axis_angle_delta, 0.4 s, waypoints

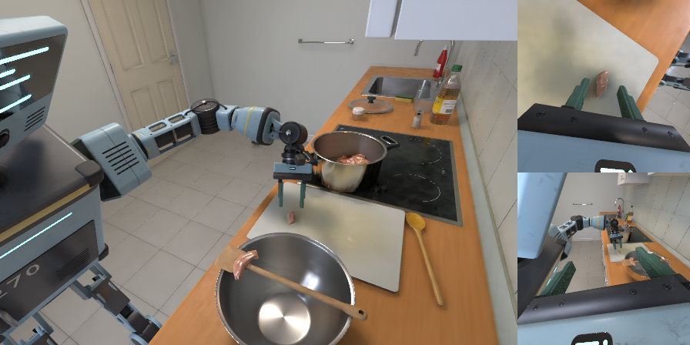R 356 -84 364, 6 99 -15, 98 -3 22, 110. L 524 483 59, 17 -48 -86, -93 -36 1, 52. Camera 753 -82 579, -43 71 -55, 88 48 -5

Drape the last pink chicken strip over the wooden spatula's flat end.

right position: 0.0 0.0 0.0
left position: 0.6 -0.9 -2.6; rotation: -0.01 -0.02 -1.00 2.1
